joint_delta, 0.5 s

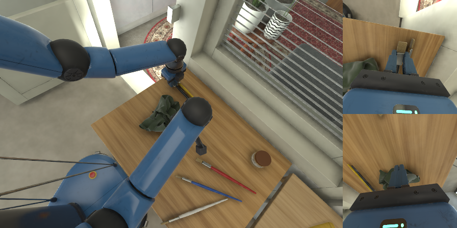R joints -13 10 96 8 -104 -74, 486 -89 89, 0 14 -99, -100 1 0, 1. L joints -12 36 45 -6 -74 -77, 655 118 33, 15 7 -99, 99 0 15, 20. Torso joints 724. Base. Camera 293 -200 679, 35 27 -90, 76 -65 9

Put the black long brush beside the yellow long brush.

R500500500500500500503 L499505468499525504491
